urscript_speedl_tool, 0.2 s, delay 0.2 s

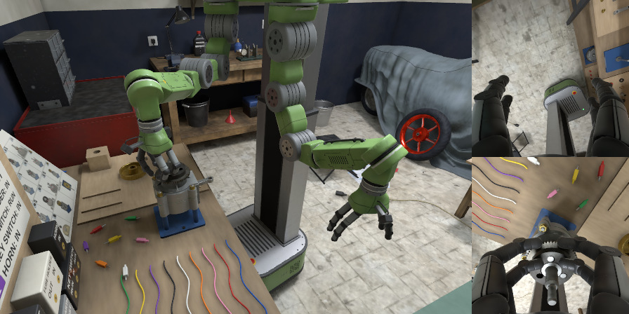R -220 451 636, 1 100 0, -79 0 62, 20, tips 19 -18 130, 18 18 130, -18 20 131, -18 -18 130. L 340 576 535, 0 100 0, -100 0 -3, 126, tips 18 74 147, 18 -74 147, -18 -74 147, -18 74 147. Base. Camera 645, 0 52 85, 100 1 0

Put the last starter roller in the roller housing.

speedl(in_tool([0.000, 0.000, 0.000, 0.00, 0.00, 0.00]), a=5) # right
rq_move(214) # right
set_thumb([0.000, 0.000, 0.000]) # right
set_index([0.000, 0.000, 0.000]) # right
set_middle([0.000, 0.000, 0.000]) # right
set_ring([0.000, 0.000, 0.000]) # right
speedl(in_tool([0.000, 0.000, 0.000, 0.00, 0.00, 0.00]), a=5) # left
rq_move(0) # left
set_thumb([0.000, 0.000, 0.000]) # left
set_index([0.000, 0.000, 0.000]) # left
set_middle([0.000, 0.000, 0.000]) # left
set_ring([0.000, 0.000, 0.000]) # left
set_base([0.000, 0.000, 0.00])
